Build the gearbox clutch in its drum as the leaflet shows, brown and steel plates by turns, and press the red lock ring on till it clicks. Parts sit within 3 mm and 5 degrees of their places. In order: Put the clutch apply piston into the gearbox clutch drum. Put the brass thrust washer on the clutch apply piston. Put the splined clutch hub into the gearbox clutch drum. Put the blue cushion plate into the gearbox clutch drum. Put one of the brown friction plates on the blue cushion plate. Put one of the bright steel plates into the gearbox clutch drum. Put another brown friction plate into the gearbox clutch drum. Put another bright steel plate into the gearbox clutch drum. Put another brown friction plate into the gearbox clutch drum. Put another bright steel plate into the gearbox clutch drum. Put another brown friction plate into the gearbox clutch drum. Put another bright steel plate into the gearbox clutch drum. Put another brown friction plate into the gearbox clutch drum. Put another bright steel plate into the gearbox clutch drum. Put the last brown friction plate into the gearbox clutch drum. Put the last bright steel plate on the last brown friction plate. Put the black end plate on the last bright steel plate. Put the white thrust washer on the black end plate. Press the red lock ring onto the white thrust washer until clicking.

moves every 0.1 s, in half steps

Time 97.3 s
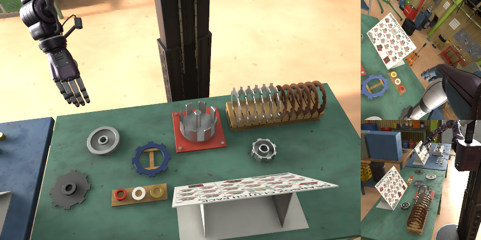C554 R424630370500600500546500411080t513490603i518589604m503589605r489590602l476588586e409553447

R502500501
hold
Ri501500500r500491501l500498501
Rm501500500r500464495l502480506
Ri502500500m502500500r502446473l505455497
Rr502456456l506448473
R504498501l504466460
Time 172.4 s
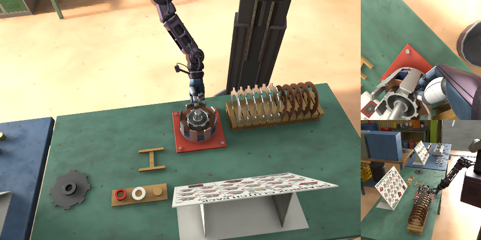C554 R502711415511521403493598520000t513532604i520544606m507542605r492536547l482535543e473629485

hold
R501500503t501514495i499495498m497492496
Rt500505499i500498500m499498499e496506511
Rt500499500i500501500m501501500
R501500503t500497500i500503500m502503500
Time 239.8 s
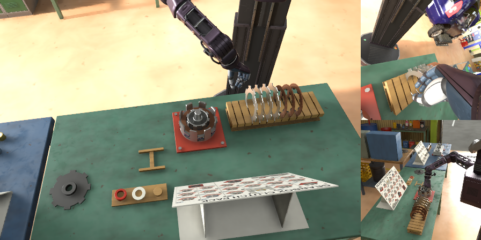C554 R541682417498596472585516550011t513528605i520551605m505551606r492533555l482533550e486614464

R543486491523528482500
R541486491523528482500
R541486491523528482500
R541486491523528481500
R543486491523528482500
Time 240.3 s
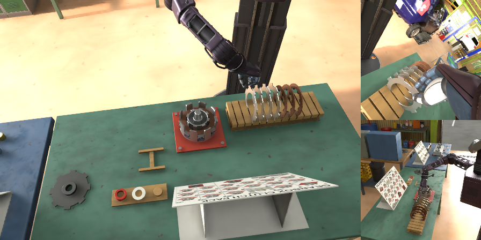C554 R551679415508599492596494529011t513528605i520551605m505551606r492533555l482533550e490617460

R541490491523528482500
R530504493516520489500
R518520498509512492500e508516496
R508518501503504497500
R504510501
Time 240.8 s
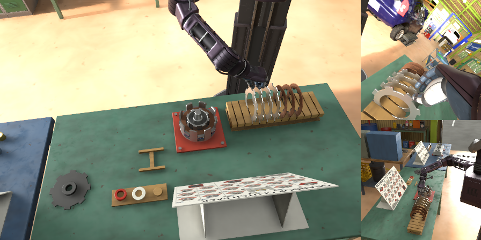C554 R557681413517599502598483513011t513528605i520551605m505551606r492533555l482533550e493621459

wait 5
R501498503
hold
R503500503
R503500503
hold
hold
R502514501
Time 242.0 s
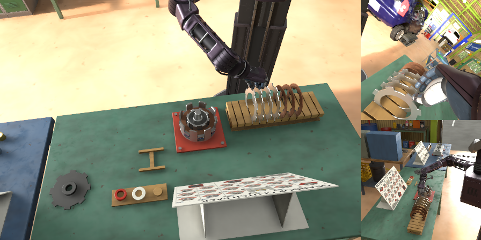C554 R557681414517599502598483513011t513528605i520551605m505551606r492533555l482533550e493621459

R504530501
R504544501
R504546501
R502536501
R502524501t500507499i500496500m500494499
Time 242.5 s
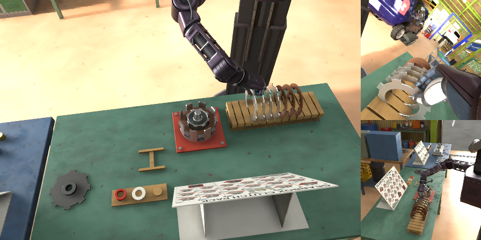C554 R557691413517599502598483513011t513528605i520551605m505551606r492533555l482533550e495627458

R502514501
R504506501t500506500i500496500m500495500
Rt500504500i500495500m500495500
R503500503t500499500i500495500m500501500
Ri500495500
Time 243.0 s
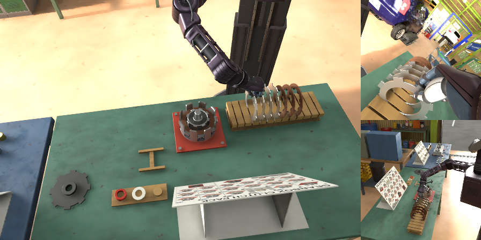C554 R557692413517599502598483513001t512532605i520545606m505546606r492533555l482533550e495629458

Rt501509497i499498499m500496498
Rt502518493i498495497m500491496r500500498l501500498
Rt503524490i498492495m499489495
Rt503522491m499490495r500500497
Ri498491496l501500498
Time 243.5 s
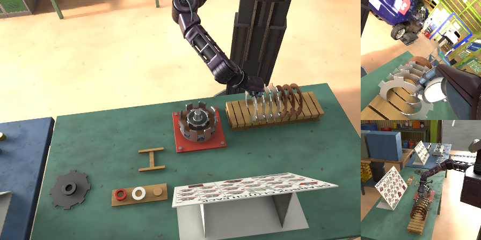C554 R557692413517599502598483513000t512535604i520545605m505545605r492533552l483533548e495629458

Rt503520491r500500498
Rm500489494r500500498l500500498
R504494501
R504476501r500500498l500500498e496480499
R503450503e489464501
R503414503e482444504
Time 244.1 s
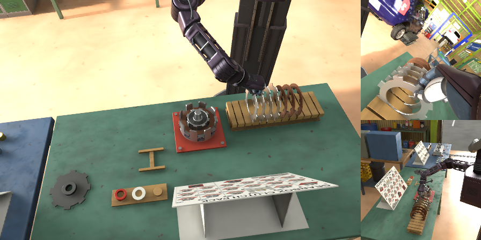C554 R557688413517599502598483513000t513535604i520545605m508545605r492533550l482533545e494625458

R503392503r500501498l500501499e481438506
R502378501e482432509
R502376501
R502376501
R501386503501498503500r500501499l500501499e499440504
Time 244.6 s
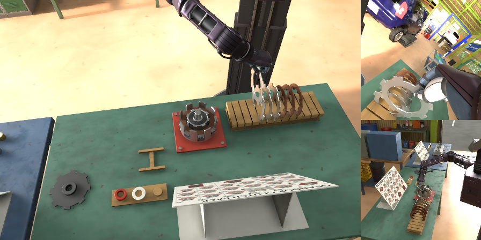C554 R557660413517599502598483513000t514535604i520545605m508545605r492534548l482534544e490610460

R495420503499492510500e506446500
R489456502496486518500
R480490502492478525500
R476508502490474528500m496488494r499501500
R474516502489474532500
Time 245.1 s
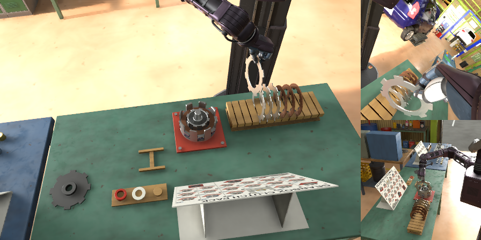C554 R553650414502600499596499526000t514534604i520545605m508544605r492535547l482535543e493601459

R475516504489474532500
R477516505487474532500e517472493
R475516504488474530500e518462496
R475516504486474529500e515464499
R473516506484474528500e510472501
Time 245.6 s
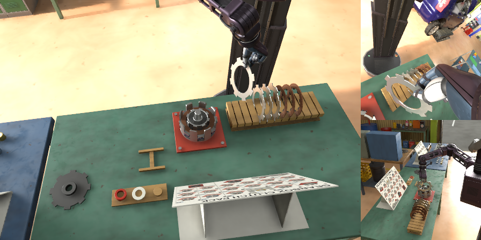C554 R545655414478596486585526545000t514534605i520545605m507544605r491536547l482535543e497594457

R473516506482474528500i498492497m497489493e503482503
R473516506482472528500e501486504
R475518506480472527500e501486504
R475518506478474526500m501493496
R475518506477474524500t501521491i499490496m502495498
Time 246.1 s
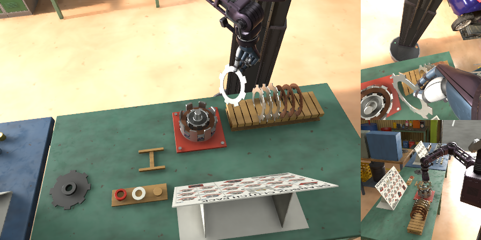C554 R537660414462586464564552556000t514534605i519546605m502542604r491536547l482535543e497590459

R472516507477474524500
R471518509477474524500t500520491m501493496
R470518507476474521500e483502513
R473518506474472521500i497492497m500491495
R470520507472474520500
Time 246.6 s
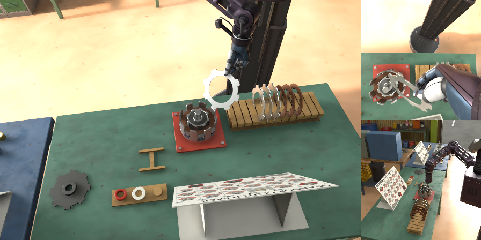C554 R529664414459568440540573555000t514534605i520545605m505544605r491536547l482535543e493589462

R470520507473474518500
R470522507471474516500e465526522
R470524507472472514500t499521490m498490494e452548530
R468526506470474513500e448554535
R467528504468474513500e451556538
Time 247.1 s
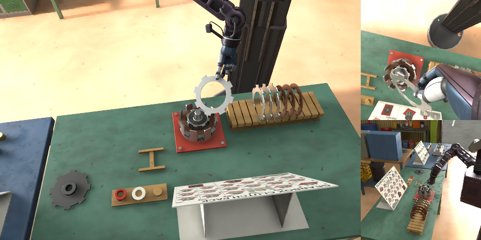C554 R522670414468546417518589543000t514534605i519546605m504544604r491536547l482535543e485597468

R469530504466474512500t499520491i499491496m501491496e451564545
R471530505467472510500e449576557
R469532504467472510500e448574565
R465532505468474508500i498493497m498489494
R465532503466474507500e462564574
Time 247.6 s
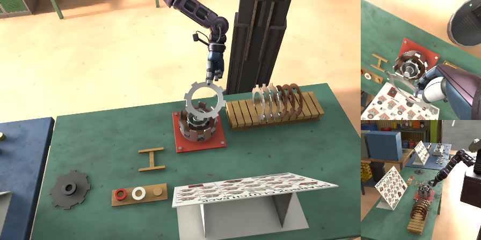C554 R514677414485520403504598519000t514534605i520545605m508544605r491536547l482535543e473613481

R467532504466474506500
R465532503466472506500
R466532501465472503500
R468534502466474501500
R470546502470476500500
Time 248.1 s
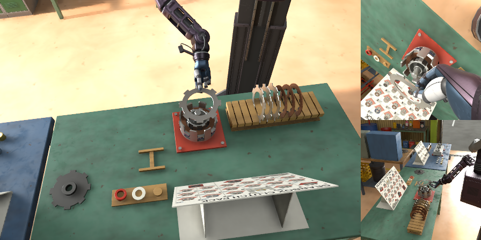C554 R506684414507491401500600491000t513534605i519545605m507544605r491536547l482535543e468625496

R476556502478480501500m497488493
R487564502487488502500
R497562501
R502542501i499493497m502492495
R502516501
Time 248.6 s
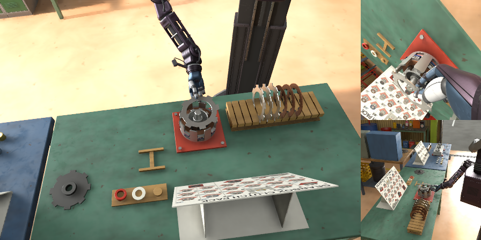C554 R503697415516481403500598481000t513534605i519546605m502542604r491536547l482535543e470635498

Ri499492497m502494497
Rm499489494
hold
hold
R508502501497500501500t499520491m503493497
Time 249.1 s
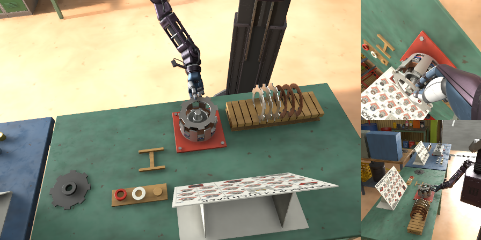C554 R502698415516481403500598481000t513534605i520546605m501543604r491536547l482535543e470635498

R508504501496502505500
R506510500495504509500
R504512499494504511500t498520491m500490494
R502518501497502509500
R502522501501502504500
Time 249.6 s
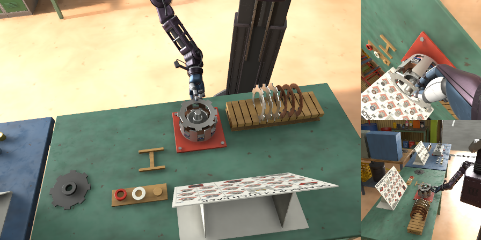C554 R503701415516480403493597478000t513534605i520545605m507545605r491536547l482535543e471638496

R504524501504502501500i499493497m498488493
R502522501508502503500
R502514501516500503500
R506512502527500503500t501522490i500497499m502493496e498476482
R505512504531502502500e498468474
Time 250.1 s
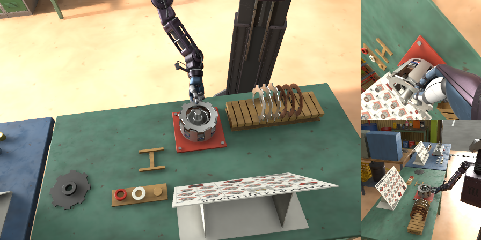C554 R503705414515490402490599488000t511531605i519542604m503541604r491536547l482535543e472637493

R505510504533504503500e499464472
R503504499533504503500
R503502499533502503500i499494498m498491495
R503502499527502503500e503474478
R504500499518502502500
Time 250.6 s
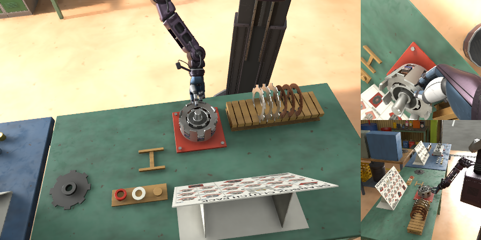C554 R503707415512516402488598514000t513534604i521545605m507543605r491536547l482535543e472629486

R504500499510500501500
hold
hold
hold
R502500501t499511496i499497498m499495497e497506508
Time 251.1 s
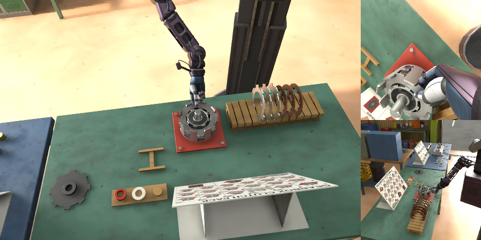C554 R503707415512520403487597519000t513534604i521546606m506543605r491536547l482535543e473627485

Rt499500500i499500500m500499500e497506509
R501500503t500498500i500502500m500502500
Rt500497500i500504500m500504500
R502500507
R501500515e494508517
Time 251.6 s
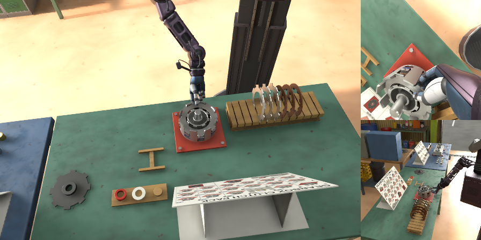C554 R503707416512520403487597519004t513531605i521549605m506545604r491536547l482535543e472628487

R499500527e488506530
R497496535502500501500m500503500e487502532
R497482535508502503500e487486527
R499466527516502503500e487470521
R500450519526504505500i500499500r500500501l500500501e487456514
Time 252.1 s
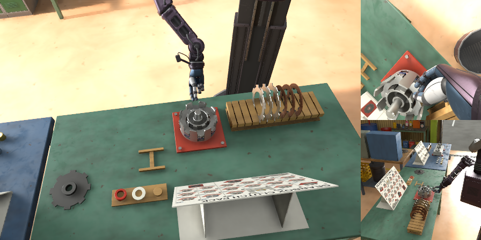C554 R502703423510527404486596526006t513530605i521550605m507549604r491536547l482535543e469626493

R500440513532504505500t499500500e490456509
R501446509530504504500m499500501r500499505l501498504e494464504
R504460508522502503500i499499500r500499503l500499503e497476503
R503480505512500502500l501498503
Rt500499500r501498503l501499502
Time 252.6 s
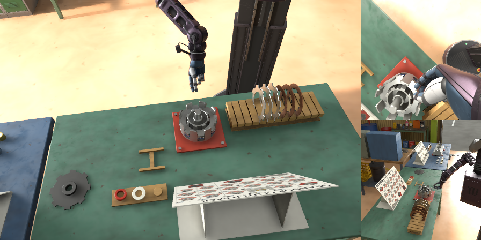C554 R502694425508545411484589543006t512530605i520549605m506549605r491534551l482533547e468618494

Rl501499502
hold
Rr500500501l500500501
R513496500503504499500t500498500i500502500m500502500
R528492499506510496500r499501501l500500501
R549484498510518491500
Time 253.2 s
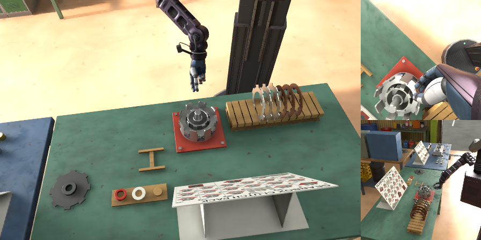C554 R503694425506546412487588545009t512528605i520550605m506550605r492533554l482532549e468618493

R569480496513528487500r500501501l500501501
R584476495516534484500
R587474493518534483500
R586474495518534483500
R586474495518536483500
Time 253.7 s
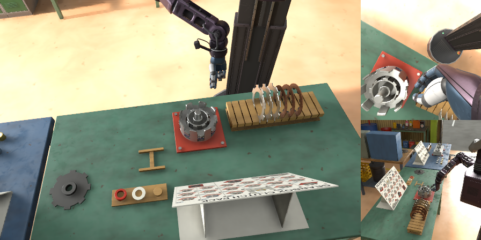C554 R521689424490558419511581557010t512528604i520551605m506551605r492534555l482533550e476618477

R589474494518536483500e548490432
R589474494518536483500e552488435
R587474493518534483500
R587474493518534483500
R584476495518534483500e555492451
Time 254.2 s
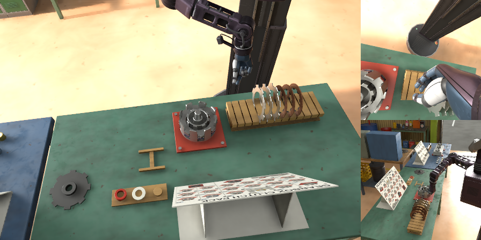C554 R542683423477572435540568561010t512528605i520551605m506551605r492534555l482533550e488616462

R584480495518534483500e557478452
R584482495517536482500
R585484493517536482500
R585486493517534482500
R584490495518534483500
